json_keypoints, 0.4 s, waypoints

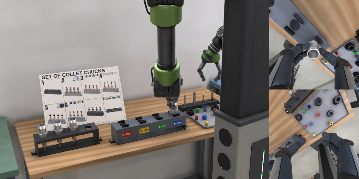R 446 -308 1053, 0 0 -100, -66 -75 0, 43, tips 0 -31 146, 12 29 147, -12 29 147. L 472 -101 955, -2 3 -100, 53 -84 -4, 22, tips 0 20 145, 12 -18 147, -12 -19 147. Base. Camera -957 954 1690, 81 -47 -35, -51 -86 -3
{"right": {"points": [446.2, -307.8, 1172.5, 467.2, -284.2, 1052.5, 425.6, -331.8, 1052.5], "thumb": [0.0, -30.8, 145.6], "index": [11.5, 29.5, 146.6], "middle": [-11.5, 29.5, 146.6]}, "left": {"points": [474.8, -104.3, 1075.3, 483.6, -118.2, 954.6, 461.2, -82.8, 956.2], "thumb": [0.0, 20.1, 144.7], "index": [11.5, -18.3, 146.6], "middle": [-11.5, -19.5, 147.0]}, "base": [0.0, 0.0, 0.000]}

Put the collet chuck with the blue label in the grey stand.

{"right": {"points": [446.1, -307.5, 1172.6, 467.0, -284.1, 1052.6, 425.5, -331.5, 1052.7], "thumb": [0.0, -30.3, 145.9], "index": [11.5, 29.8, 146.7], "middle": [-11.5, 29.8, 146.7]}, "left": {"points": [474.5, -104.5, 1066.7, 479.5, -112.1, 946.3, 465.0, -89.4, 947.3], "thumb": [0.0, 2.2, 137.7], "index": [11.5, -3.8, 141.5], "middle": [-11.5, -3.9, 141.7]}, "base": [-0.1, -0.1, 0.000]}
